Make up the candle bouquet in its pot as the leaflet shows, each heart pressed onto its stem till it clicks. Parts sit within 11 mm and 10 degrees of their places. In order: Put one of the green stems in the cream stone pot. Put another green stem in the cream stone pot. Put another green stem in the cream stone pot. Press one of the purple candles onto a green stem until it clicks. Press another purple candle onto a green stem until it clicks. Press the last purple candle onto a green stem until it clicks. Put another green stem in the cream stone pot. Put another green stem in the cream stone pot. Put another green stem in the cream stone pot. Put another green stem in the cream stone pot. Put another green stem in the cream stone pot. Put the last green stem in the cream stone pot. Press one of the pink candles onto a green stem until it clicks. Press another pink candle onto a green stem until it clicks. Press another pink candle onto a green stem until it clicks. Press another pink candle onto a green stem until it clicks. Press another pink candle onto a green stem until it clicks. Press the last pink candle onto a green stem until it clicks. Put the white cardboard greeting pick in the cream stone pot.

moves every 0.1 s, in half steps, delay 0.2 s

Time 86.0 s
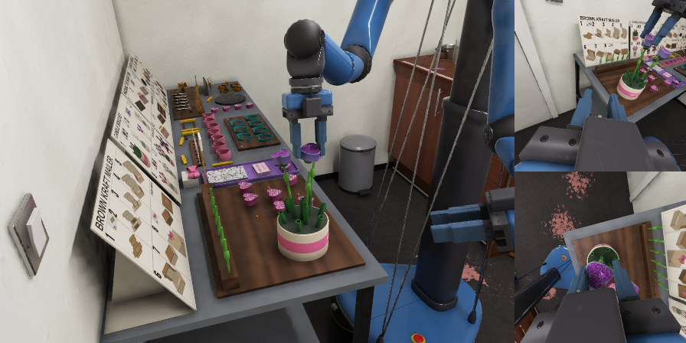C528 R524592433503598481402499479042e561562509 L568600379412534533535500594030e632588439

R500514500
R500508502
R500502502
hold
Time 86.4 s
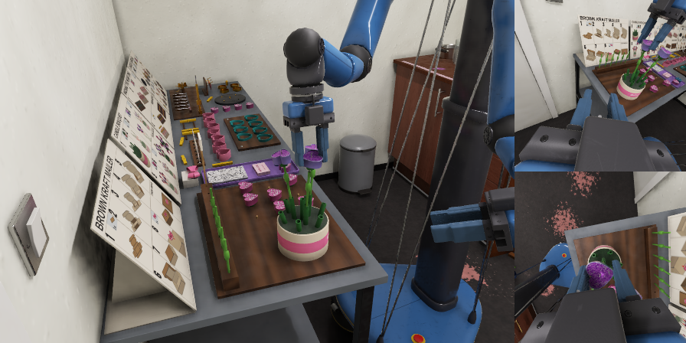C528 R525595433505598481403500476042e561563509 L568600379412534533535500594030e632588439

hold
R498502500
R498506502
R498508502
R498508502
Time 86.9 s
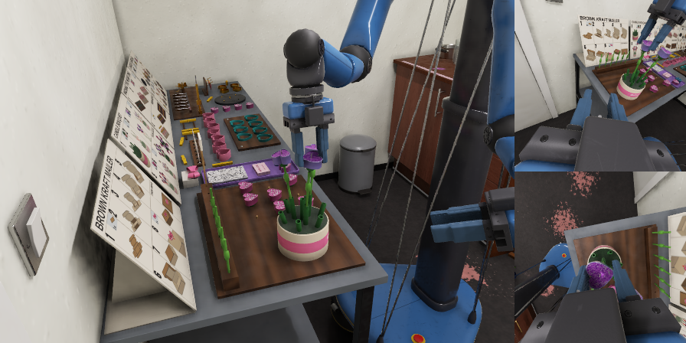C528 R524595433505598481403500476042e561563509 L568600379412534533535500594030e632588439

R498508502
R500508502
R500508502
R500508502
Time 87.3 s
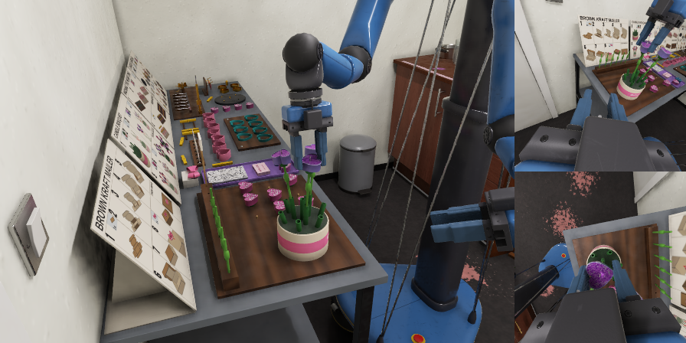C528 R524597433505598481403500476042e561563510 L568600379412534533535500594030e632588439

R500506502
R498506504
R498508504
R500508502
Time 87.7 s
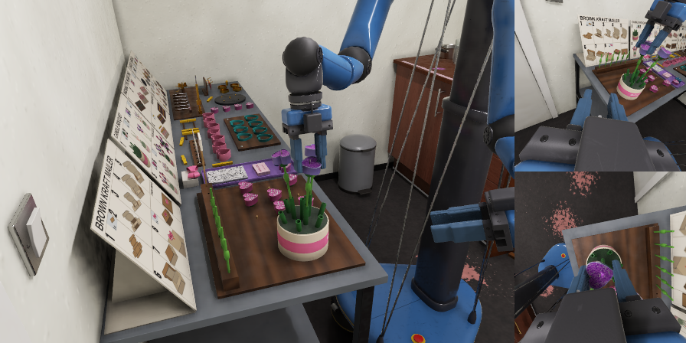C528 R524599433505598481403500476042e562564511 L568600379412534533535500594030e632588439

R500510502
R500512504
hold
hold
